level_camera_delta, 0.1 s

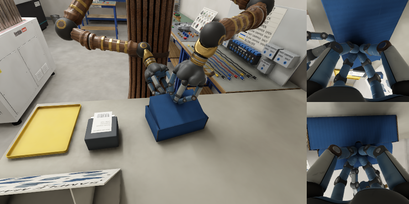R 95 440 578, 47 50 -73, 73 -68 -1, 12, tips 0 -16 179, 16 0 179, 0 16 179, -14 -1 177. L 126 405 511, -28 96 -4, 87 24 -43, 10, tips 0 19 177, 13 5 175, 4 -10 176, -8 3 176. Base. Camera 549, 4 64 76, 100 -6 0

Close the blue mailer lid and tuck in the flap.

R500500499500500500501t500500500i500500500m500500500r494501503 L499502501500500500498t500496498i495499496m501505496r506500496 B500500500
